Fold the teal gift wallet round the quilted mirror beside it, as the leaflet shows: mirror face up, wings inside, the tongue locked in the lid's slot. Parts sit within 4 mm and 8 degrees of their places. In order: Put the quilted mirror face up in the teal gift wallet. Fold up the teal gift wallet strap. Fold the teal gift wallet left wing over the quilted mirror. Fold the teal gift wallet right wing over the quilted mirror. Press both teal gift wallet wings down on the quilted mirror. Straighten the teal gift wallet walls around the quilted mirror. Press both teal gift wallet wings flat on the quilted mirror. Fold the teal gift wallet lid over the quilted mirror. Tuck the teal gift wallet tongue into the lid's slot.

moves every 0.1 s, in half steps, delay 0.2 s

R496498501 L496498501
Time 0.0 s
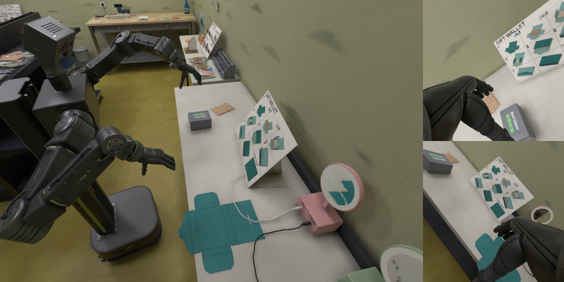C542 R450633366500600500592500540081t513490603i518589604m503589605r489590602l476588586e377622314 L472609478500600500408500460081t513510603i518411604m503410605r489410602l476412586e393574518

hold
R501500504502500499500
R506504510504498500500e511508500
R513510516509498501500e519512504
R520514524511496502500e527518504
R529518532516496502500e534520506
R537522539519496504500e544522509
R542526548521494505500e551524510
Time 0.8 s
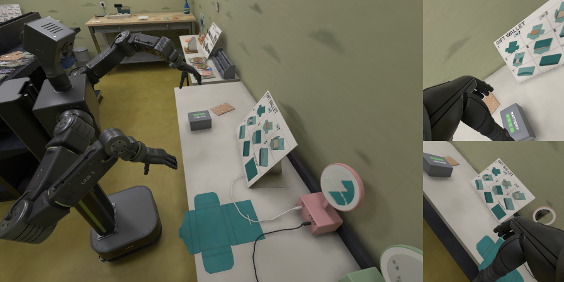C542 R452634368499600504591499541081t513490603i518589604m503589605r489590602l476588586e379624314 L472609478500600500408500460081t513510603i518411604m503410605r489410602l476412586e393574518

R546530557521494505500e556522513
R551532564521492505500e564520516
R555534569519494505500e569514518
R555536571517494506500e569506518
R557540570513494506500e573500521
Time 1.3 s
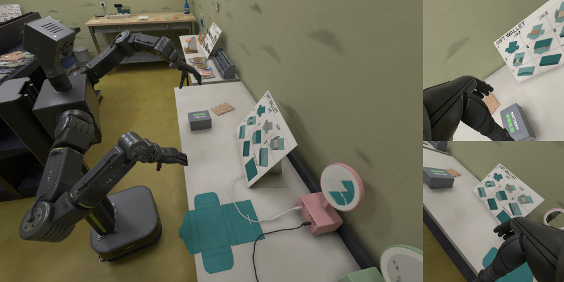C542 R461641379495598518589497545081t513490603i518589604m503590605r489590602l476588586e392628317 L472609478500600500408500460081t513510603i518411604m503410605r489410602l476412586e393574518

R558542566510496505500e571496524
R558544557505498502500e566486522
R560546545501502502500e561476519
R560548528496506501500e557466519
R561548508491510499500e550462517
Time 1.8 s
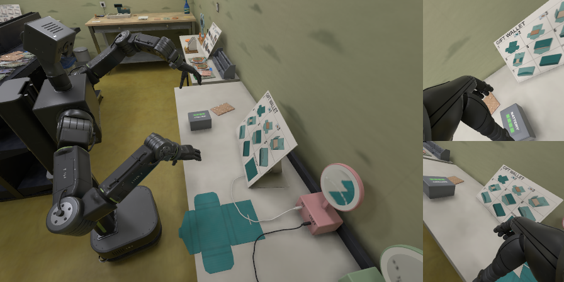C542 R473649392489596525588497548081t513490603i518589604m503590605r489590602l476588586e406627321 L472609478500600500408500460081t513510603i518411604m503410605r489410602l476412586e393574518

R560548488489514498500e537458512
R559546464486518497500e526454507
R559544441483520496500e519448504
R554542419483524494500e508446499
R551538399482526492500
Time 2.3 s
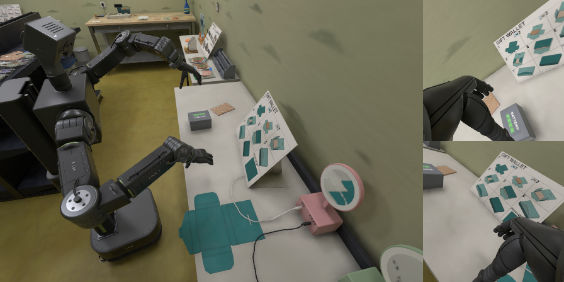C542 R485659392490598520591501541081t513490603i518589604m503590605r489590602l476588586e413618323 L472609478500600500408500460081t513510603i518411604m503410605r489410602l476412586e393574518

R541534385482530492500e488456492 Le502502499
R533528376482530492500e486462491
R526524372484530493500e480470488
R518522369485530495500e476474488
R507520375487528494500e473480487
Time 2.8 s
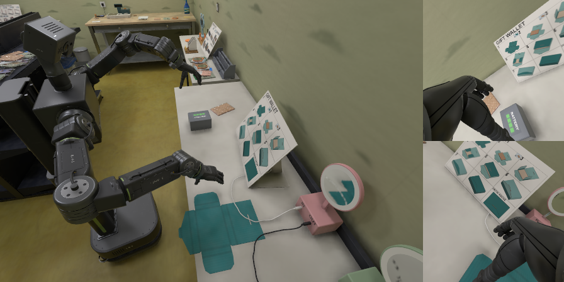C542 R494665374496599510596501527081t513490603i518589604m503590605r489590602l476588586e412610322 L472609478500600500408500460081t513510603i518411604m503410605r489410602l476412586e393574518

R501518386488524496500e473490487
R496516401490522495500e477494490
R493514415492518497500e479496491
R491512433495514498500e484498493
R492506452495510498500
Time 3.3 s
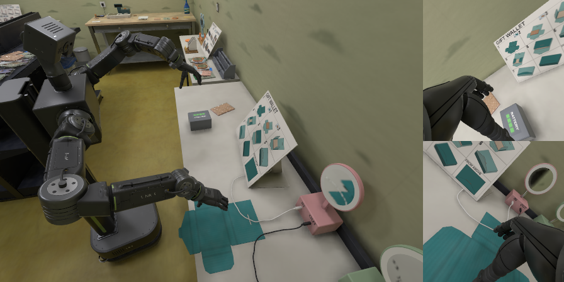C542 R497670349501600502600499508081t513490603i518589604m503590605r489590602l476588586e406605319 L472609478500600500408500460081t513510603i518411604m503410605r489410602l476412586e393574518

R493502471497506499500
hold
hold
hold
hold
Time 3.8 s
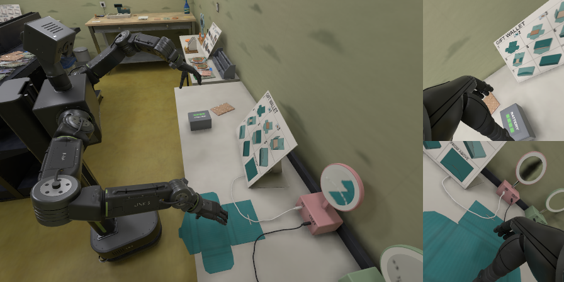C542 R496671341502600500600498502081t513490603i518589604m503590605r489590602l476588586e404604318 L472609478500600500408500460081t513510603i518411604m503410605r489410602l476412586e393574518

hold
hold
R496498501
R494496502
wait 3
R498528501t500501501i500499501m500498500r500498500l500499501
R499558498t500504501i500495501m500495500r500495500l500497502
R499570498t500504501m500495500r500495500
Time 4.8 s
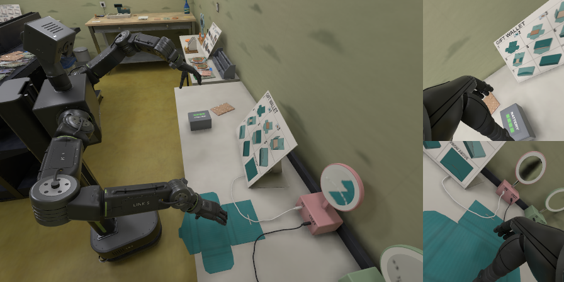C542 R496671341502600500600498502081t513490603i518589604m503590605r489590602l476588586e404604318 L472609478500600500408500460081t513510603i518411604m503410605r489410602l476412586e393574518

R499562498t500507501i500497500m500495500r500495500l500497502
R497550499i500500499m500495500r500496500l500497502
R498542501i500502499
R496530501t500501500i500503498m500498500l500498501
R498516501i500503498
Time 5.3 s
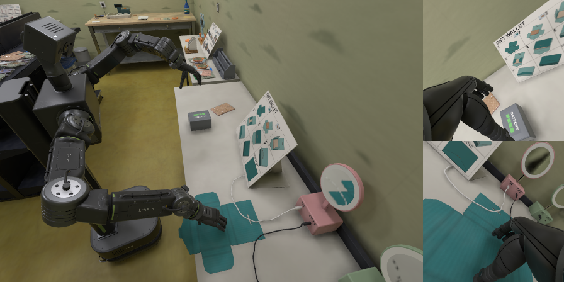C542 R496682340502600500600498502072t513497605i517580607m503583605r490583602l476584588e407608319 L473609478500600500408500460081t513510603i518411604m503410605r489410602l476412586e393574518

R511504500i500503498
R526504501t500512501i500502500m500497500
R546504502t501526500i500495501m500494500
R561504502t502537497i500489501m500491500
R570504503t502530497i500489501m500494500
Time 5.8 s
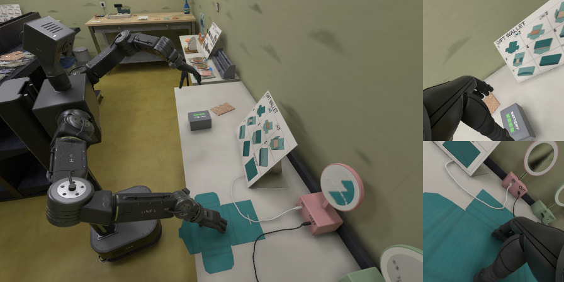C542 R498686340502600500600498502068t513499605i517580607m503579605r490582602l476581589e410611321 L472609478500600500408500460081t513510603i518411604m503410605r489410602l476412586e393574518

R572506504t501513499i500495499m500499500
R565508503t499482500i501506497m500499500r500491500l500494502
R553508503t498473501i501516496m500505500r500496500l500498501 L500500500
R535506501t499475500i501522497m500508500r500502500l500502499
R518502502t499479499i500511499m500508500r500505500
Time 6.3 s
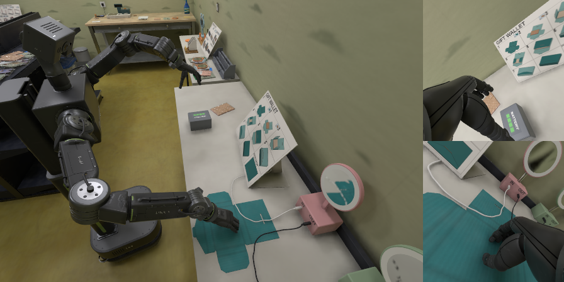C542 R510685340502600500600498502033t514523604i517564607m503573605r490580602l476580590e417618325 L472609478500600500408500460081t513510603i518411604m503410605r489410602l476412586e393574518

R504480500t500482499i500503501
R499454509t500486498 L496500501500502500500
R488442547501496497500t500498499 L497516514499512498500e492504518
R475444591502492499500t500505501i500499500 L496534529499526498500
R461456627504488500500t500507501 L494550541499536498500
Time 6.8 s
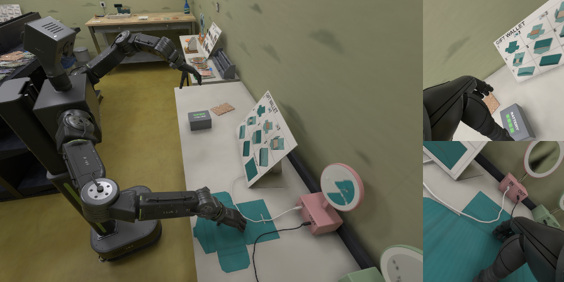C542 R515683341501600500600499502078t512491603i518582605m503581605r490581602l477580590e419619327 L473610478500600500408500460081t513510603i518411604m503410605r489410602l476412586e393574519

R452462643504486500500 L493556543499540498500
R449464646505486502500 L495560543499542498500
R446464643505486502500 L494560541500542500500
R448462642507484502500 L495562543500542500500
R450462642507484502500 L495562543499542498500
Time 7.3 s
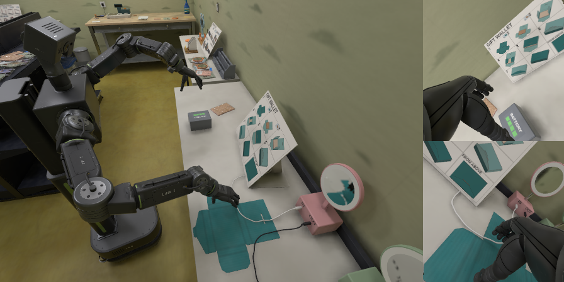C542 R508674365501600502600498510071t513498604i518581605m503581605r490581602l477581590e418617326 L472619485501600500401501483081t513510603i518411604m503410605r489410602l476412586e389581530

R452462641507484502500e532512526 L495560543499542498500e481552546
R455462638505484502500e538514532 L495558543499542498500e481546540
R455464640505484502500 L492558542499542498500
R456466641505486502500 L492558542499542498500
R457466643505486502500 L491558542499542498500
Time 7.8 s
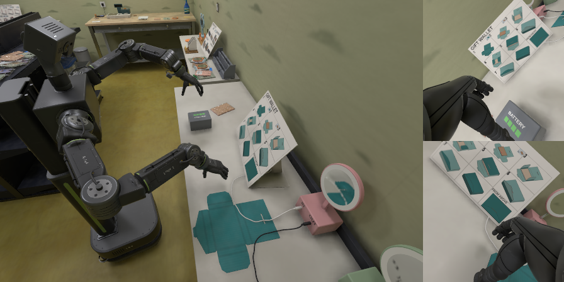C542 R499667392500600506598499520071t513498604i518581605m503581605r490581602l477581590e424620331 L472631493501600500401501512081t513510603i518411604m503410605r489410602l476412586e385591540

R459464644506486500500 L491560544499542498500
R459464644506484500500 L491560542499542498500
R458464645506484500500 L491560544499542498500
R456464646505484502500e563508589 L492558542499542498500
R454464647505486502500e563484591 L493556543499544498500
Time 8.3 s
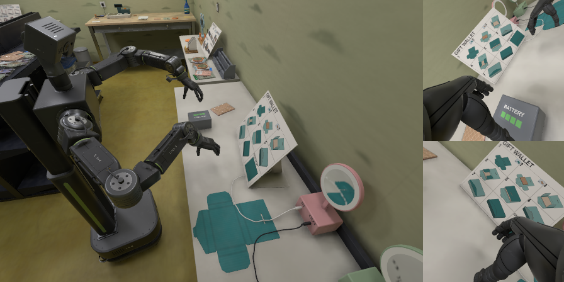C542 R491661420499600509596499529071t513498604i518581605m503581605r490581602l477581590e435625343 L471643501502600499408502540081t513510603i518411604m503410605r489410602l476412586e382601545

R452462647505486502500e562464598 L495556543499544498500
R454464640504486500500e556448594 L496556540499540498500
R464472602e539460573 L496542529499530498500
R477484558e522476545
Re508488516
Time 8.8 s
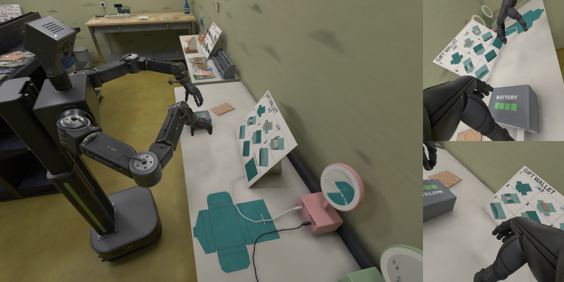C542 R482654448496599512592499538071t513498604i518581605m503581605r490581602l477581590e446620361 L470654509502600498423503564081t513510603i518411604m503410605r489410602l476412586e381611546

R495496504502498499500
hold
hold
hold
hold
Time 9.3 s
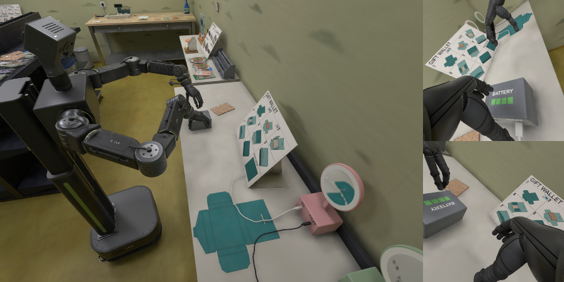C542 R480653453496599513592498540071t513498604i518581605m503581605r490581602l477581590e447618363 L470656510502600498427503568081t513510603i518411604m503410605r489410602l476412586e381613546

R497500499 L496498500
R499500498 L496496500
L496496500501500502500
hold
hold
hold
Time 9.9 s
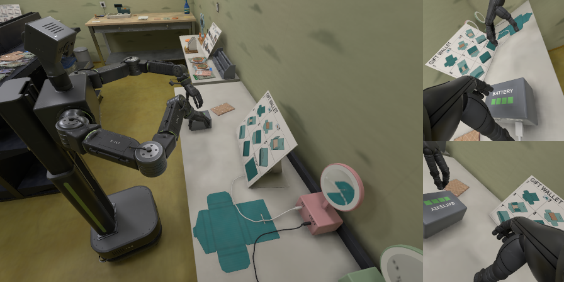C542 R481653453496599513592498540071t513498604i518581605m503581605r490581602l477581590e447618363 L470656510502600498427503568081t513510603i518411604m503410605r489410602l476412586e381612546

hold
Lt500503499i500496498m500498499
Lt500510495i500489494m500493496r500496498l500498499
Lt498515491i500485491m500485491r500490494l500494496
Lt500517488i500482488m500484490r500483489l498487490
Lt500511490i500487490m500490492l498486487
Lt500507494i500491492m500492493l499490491
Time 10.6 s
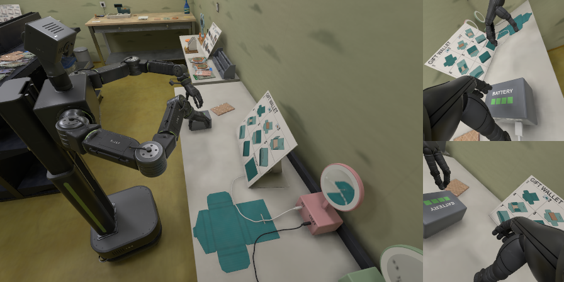C542 R481653453496599513592498540071t513498604i518581605m503581605r490581602l477581590e447618363 L470656510501600498427502568081t512522597i518402600m503400599r489403598l476408583e381612546

Li500498497r500494495
Lt501501499i500496495l499496495
Lt500500499i500499497
Rt500499500i499501500m500496500 Li500496495
Rt500497500i498503500m500481495r500486499l501496501 Lt500500499
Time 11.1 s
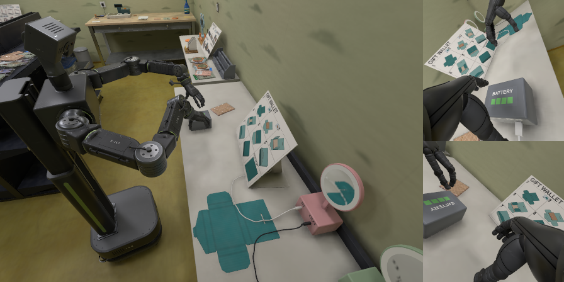C542 R481653453496599513592498540071t513498604i518581605m503581605r490581602l477581590e447618363 L470656510501600498427502568081t512531590i517393595m503389591r489389588l474395571e381612546

Rt500494499i496506499m501462478r501464487l503475502
Rt500493499i496506499m501463464r502456466l506455486
Ri498504499m499477466r501470459l505459464
Rm500492482r501488468l504479461 Li500500499
Ri498501500
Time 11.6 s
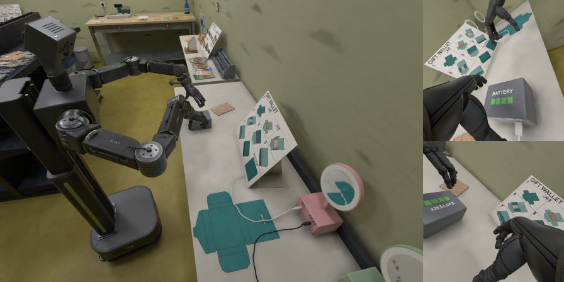C542 R481653453496599513592498540061t513491604i515588604m504541577r491539580l480542585e447618363 L470656510501600498427502568081t513531588i517390590m503389591r489389588l474394569e381612546

Rm501499496
Ri499500500r500500498
Rl500500498 B504504497
B511512493
B520521487
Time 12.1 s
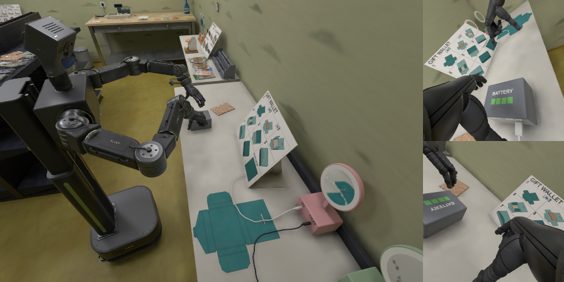C542 R481653453496599513592498540060t513490603i513588604m505536563r491534556l482532552e447618363 L470656510501600498427502568081t513531588i517390589m503389591r489389588l474394569e382612547

B528530482
Rl500501499 B535537477
B540543473
B544546470
L497498499 B547548469
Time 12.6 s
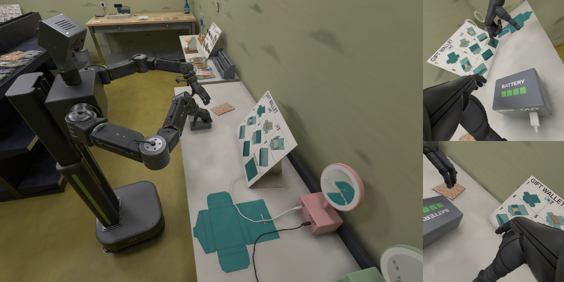C542 R489653463497599513594498534061t513490603i513589604m505536563r491534556l482533551e450618377 L481656520501600498431502572081t513531588i517390589m503389591r489389588l474394569e398612564

B547549469
B546547470
B542544472
B537539475
B530532479
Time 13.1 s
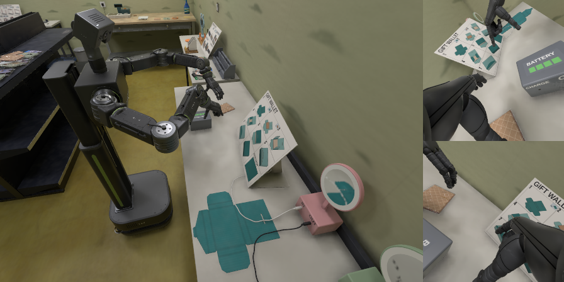C542 R503653476498599513597498525061t513490603i513589604m505536563r491534556l482533550e455618393 L501656535501600498438502579081t513531588i517390589m503389591r489389588l474394569e419612584

B523524485
B514515491
hold
hold
Ri500499500 L496502495t500500501i500500501m500501501r500501501l500501501 B500500500
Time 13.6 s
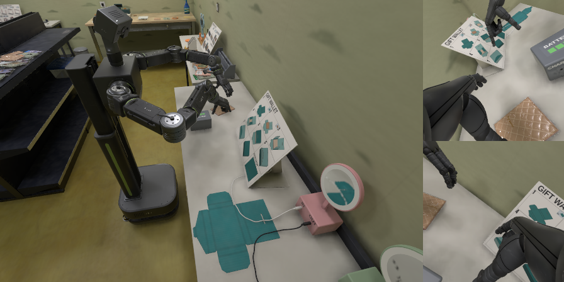C542 R513653485499599513598498518061t513490603i513589604m505536563r491534556l482533550e459618404 L515656544501600497444503583081t513531588i517390589m503389591r489389588l474394569e437612598

Rt500505501i500494501 L499532498t500494506i500506505m500506505r500507505l502505506
Rt500509500i500490498 L503570503t500490509i500512509m500512509r500512509l502509510
Rt500512495i500485490 L503594503t500492507i500502501m500501500r500505504l501504504
Rt500513488i500488487 L499600498t500488507i500505503m500502500r500503502l501503503
Rt500512491i500494496m500500499 L497602497t500503498i500503502m500504503r500503502l501503502e501548487
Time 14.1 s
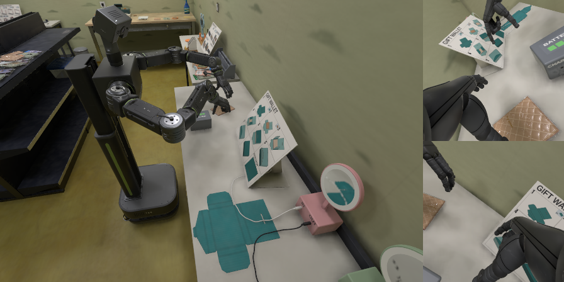C542 R513653485499599513598498518049t513497604i513580604m505536563r491534556l482533550e459618405 L516662543501600498444502583081t512524595i517398596m503397597r489397594l475400576e437616597

Rt500515497i501489499m500500498r500500498l501500499 L497602499501498497500t500503498i500503503m500503504
Rt500501497i500499497m500501500r501500500l501500500 L498586501t500503498i500503502m500503503
Rt500503498i500497498m500501500r500500499 L500564500t500498501m500502501
Rt501512496i501489497m500500498r500500498l500500498 L499544498t500493504i500504502m500504501
Rt500497498i500503499m500499500r500500501l500500501 L499532498500498500500t501479508i500512505m500508503
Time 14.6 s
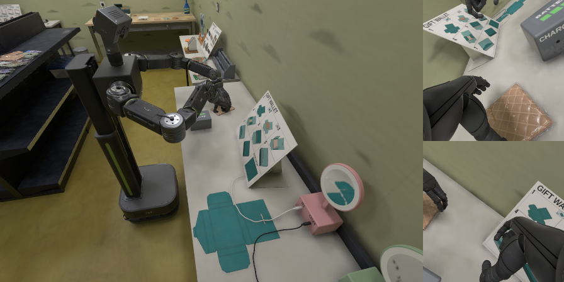C542 R513653485499599514598498518026t513512594i513566593m505537562r492534555l482533550e459618405 L516681543501600498443502582081t513523596i517401598m503399599r489401597l477406581e438625595

Ri500505498m500500501r500500501l500500501 L499522498500484500500t500499501i500498499m500499500
Ri499510499l500500501 L500510500500470500500t500493502i500501500m500501500r500504503l499502502
L502504499500458500500t500509496i500495498m500497499r500499500l499497498
L503500501499452498500r500499499
L502500499499448498500t501508496
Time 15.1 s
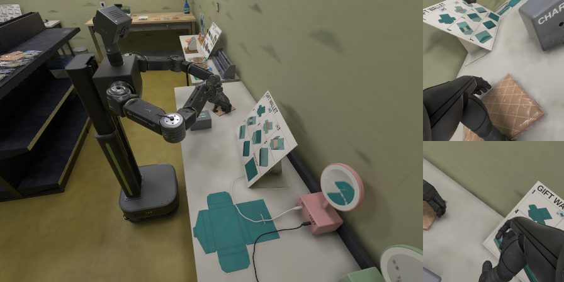C542 R513653485499599514598498518030t513510592i513568592m505537562r492534556l482533550e459618405 L516687543501600498438502579081t512514601i517404599m503402600r489401597l477407582e438627595

L503500501499448498500t500503499m500499500l500499499e503472503
L501500502500448500500
L501498502500448500500t500499500
L501498502500448500500t500499500
L502498499499448498500
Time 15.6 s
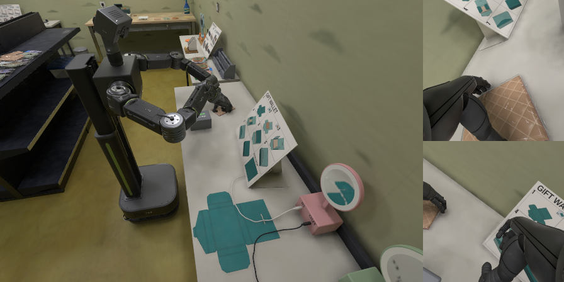C542 R513653485499599514598498518032t513509591i513570592m505537563r492534556l482533550e459618405 L517687543502600499414502551081t512521598i517401599m503401600r490400596l477405580e438621596

L502498499499448498500r500501501
L502498499499448498500
L502498499500448500500
L503498501500448500500e515506477
L501500502500448500500r500502501
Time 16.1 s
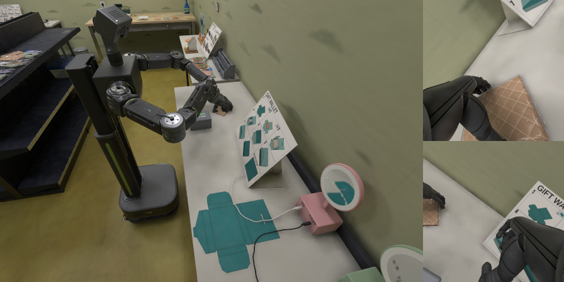C542 R513653485499599514598498518032t513509591i513570592m505537563r492534556l482533550e459618405 L518687543502600499402503522081t512520598i517401599m503401600r490400596l477405581e438622595

L501500502500448500500
L500500500500448500500
L501498502500448500500
L503498501502448499500
L503498503502452499500t501500501
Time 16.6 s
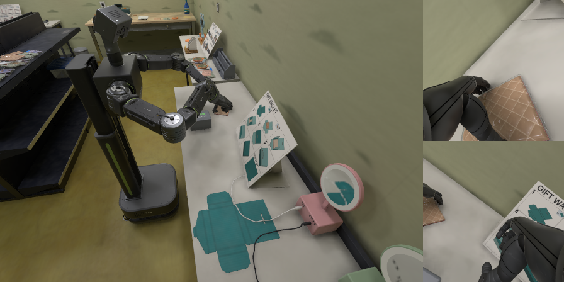C542 R513653485499599514598498518032t513509591i513570592m505537563r492534556l482533550e459618405 L518687543502600500401502487081t512520598i517401599m503401600r490400597l477405580e441623591

L500498500502464499500
R498502507 L498496501500480500500r500502500
R506516538e520492531 L498478501500500500500t500499500e503484501
R516532573500498500500e537498563 L498458505500516500500
R525546604e548506591 L491446533495522498500r500499500
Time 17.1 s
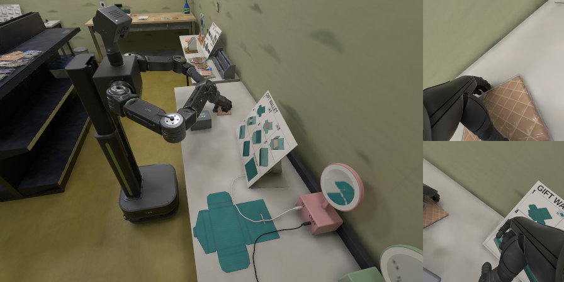C542 R513653485499599514598498518032t513509591i513570592m505537563r492534556l482533550e460618405 L519687544502600501409502459081t513520599i517401599m503401600r490401597l476405580e443625586

R531556619 L483446562490522497500
R531560623 L479450585486520497500
R529558624499498498500 L476454593483518496500
R528558622501498497500 L478456592481518496500
R526558617 L482460586483516496500e438482567
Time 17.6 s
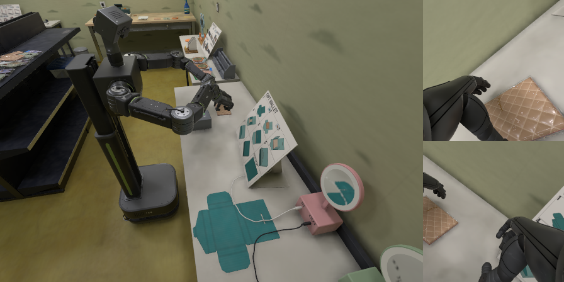C542 R518663505498599513598499519032t513509591i513570592m505537563r492534556l482533550e469621425 L517678552503600496404502471081t513519598i517401599m503401600r490401597l476405580e436619599

R518542585501498497500 L488470563489512498500t500501500
R509526550
hold
L498496501
hold
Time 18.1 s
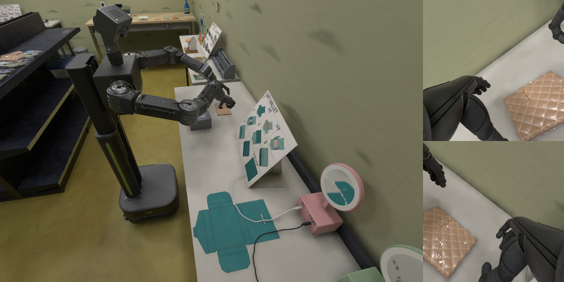C542 R523672523499599513598499521032t513509591i513570592m505537563r492534556l482533550e471625441 L515672565505599487402502479081t513520598i517401599m503401600r490401597l476405580e427616608

R497498499
hold
Lt500499500i500502501m500506501r500501500
L497498499t500496502i498504503m500528500r500519504l500506504
Lt499493504i496507505m501554483r500551493l502533509
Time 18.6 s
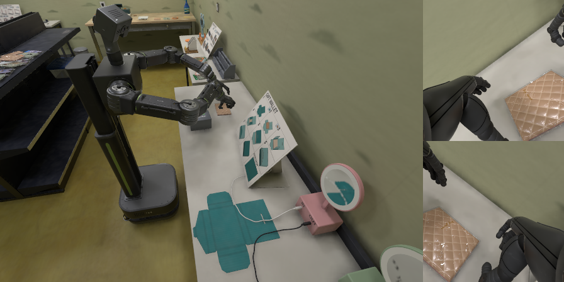C542 R523672523499599513598498521032t513509591i513570592m505537563r492534556l482533550e471625441 L515672566504599487402502479081t513520598i517401599m503401600r490401597l476405580e427616608

Lt500492504i496508504m502553465r501561469l505557493
Lt500493503m501532468r502542459l505554468
Lm501510479r502516469l504528463
Lr501503487l501506475
Lm500501495r500500496
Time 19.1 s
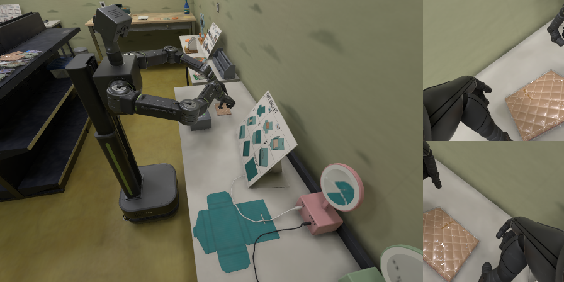C542 R523672523499599513598498521032t513509591i513570592m505537563r492534556l482533550e471625441 L515672566504599487402502479063t513512603i513412604m505461571r491464572l481462576e427616608

Lr500500496l500500496
Lr500500498
Lr500500498
hold
hold
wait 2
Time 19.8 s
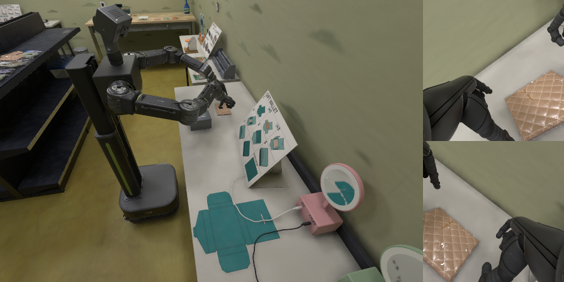C542 R523672523499599513598498521032t513509591i513570592m505537563r492534556l482533550e471625441 L515672566504599487402502479060t513510603i513412604m505464562r492466556l482468550e427616608

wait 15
R490524497500504500500 L498524501500504500500t500492501i500504501
R486550497500510500500 L496552501500510500500t500489498i499509498
R482572498500512500500 L495574504500512500500t500486492i500512492
R483578500500514500500 L497580503500514500500t500488487i500510489
R487572501e492536514 L496572501t500491492i500508493
R494560500e494528513 L498558501t500487498i501513498m500500498r500500498l501499499e506526489
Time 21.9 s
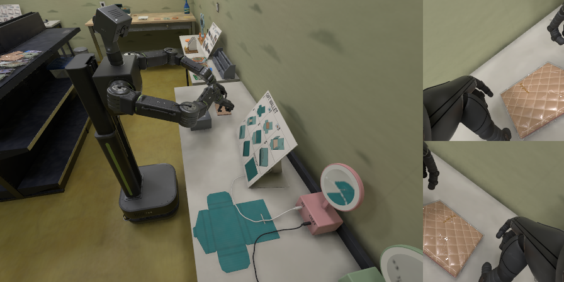C542 R521681523500599513599498515032t513509591i513570592m505537563r492534556l482533550e470630442 L514681566503599487401501485037t513494597i513427598m505464562r492466556l482468550e427621608

R497540499e497516510 L497538499499502498500t500500498i500502496m501500500r500500499l501500500e505516492
R498520501 L499518498t500495500i501505499r500500499
R496506506 L498506490t501486497i502513496m500500498r500500498l500500498
R495500515 L500502483t499503498i499497498m500500501r500500501l500500501
R495500519 L501502476t500497497i500503495m499500500r500500499l500499500
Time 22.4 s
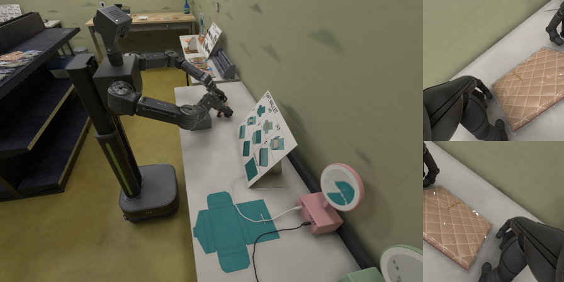C542 R520689523500599513599498513032t513509591i513570592m505537563r492534556l482533550e469633444 L514689566503599486401502487025t513487593i513435594m506464562r492466555l482467550e427624607

R495500521 L503498475t500508498i499492498m500500502r500500501l500500501
R496498517 L501498480t500509500i499493500
R497496510502500499500 L499494487t499509500r500500501
R496480506 L498480490t501507501i499494501
R495460504t502499500i500499500 L496460489t503504500i499496500
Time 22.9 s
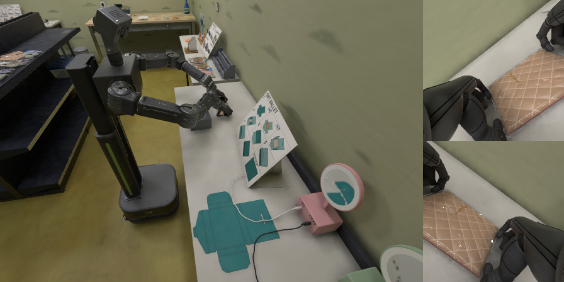C542 R520689526500599513599498512032t511509591i512571592m505537563r492534556l482533550e469634447 L515689563504599487401502487029t510490591i513432591m505464562r492466555l482467550e429625606

R490426502 L495428487500500500500t504503500i500497500
R485398499500496500500e513452489 L492402484500498500500t505502500i500497500
R480382493500494500500t504500500i501498500e513442478 L486386475t506501500i500498500
R472382483i501497499e512426465 L477380464500498500500
R465392466500492500500e509410451 L463388444500498500500t507499500i500499500e505448502
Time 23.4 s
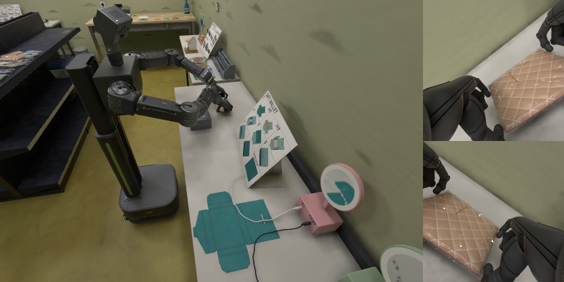C542 R519676526501599514599498512033t511509591i512572592m505537563r492534556l482533550e471628444 L514677562504599487401502485035t509493591i512429592m505464563r492466555l482467550e427619608

R455406451t505499500i501496499e503404437 L448402426500498500500t508499499e507452497
R444426434500492500500e496408422 L435428409500498500500t509499499i500501500
R434448423e485430411 L429452399498498501500t510499499e513476490
R428472414501492502500i501495499e475458402 L426474391499498503500t511500499i501503500
R428490414t507499499e470480406 L428486393499498503500e535488467
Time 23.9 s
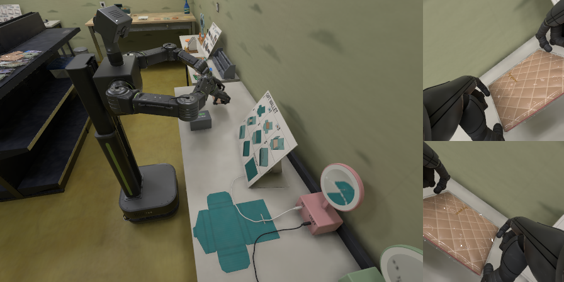C542 R511659515501599514599497515033t510509591i512571592m505537563r492534556l482533550e471611430 L505660551505599487402503483033t509491591i512427591m505464563r492466555l482467550e427611608

R445498436 L447492418t511500499i501504500e530488471
Rt508499499i501495499 Lt512500499i501504500e523486476
Rt509499499i501495499 L485496472i501504500
Lt512500499i501504500
Rt510499499i501495499 Lt512501499
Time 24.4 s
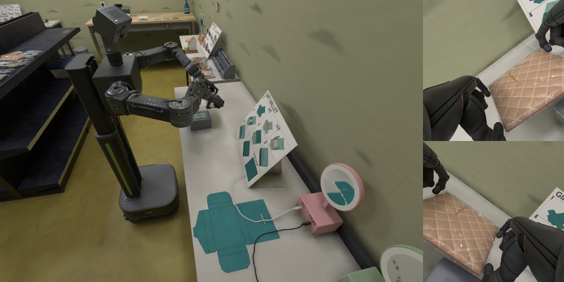C542 R503658502500599514599498517032t510509591i512571591m505537563r492534556l482533550e467609417 L496658538504599487402502481032t510491591i512429591m505464563r492466555l482467550e431609605

Ri501495500 Lt513501499i501503500
R493498509500498500500t511499500
Rt512499499 B500496500
Rt512498499 B500490499
Rt513498499i501497500 L499498487t513501499 B500483498
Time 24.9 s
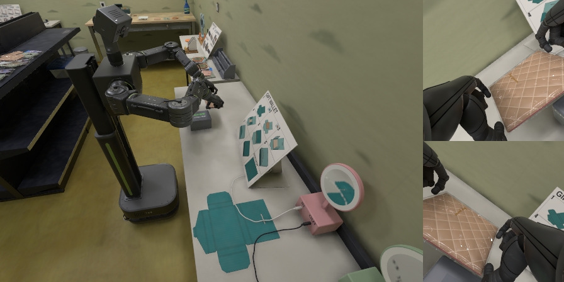C542 R503658501500599514598498518031t510509591i513569591m505537563r492534556l482533550e466609416 L495658538504599487402501482031t511491591i513431592m505464563r492466555l482467550e431609605

B499476497
Rt513499499 B499469496
Rt514499499i501498500 Li501502499 B499462495
R492496507 Lt514501498 B499455495
B499450495
